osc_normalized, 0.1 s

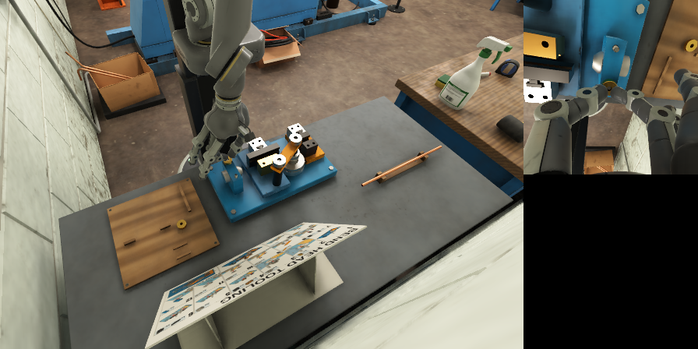R 484 -131 142, 1 -11 -99, 13 -99 11, 3, tips 0 -16 174, 30 95 176, 0 10 175, -30 94 176. Base. Camera 967 -287 729, -51 29 -81, 47 88 2

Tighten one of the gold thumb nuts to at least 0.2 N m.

[0.000, 0.000, 0.000, 0.000, 0.000, 0.000, 0.60, 0.000, -0.025, 0.004, 0.000, 0.069, -0.038, 0.000, 0.030, 0.001, 0.000, 0.069, -0.031, 0.000, 0.000, 0.000]
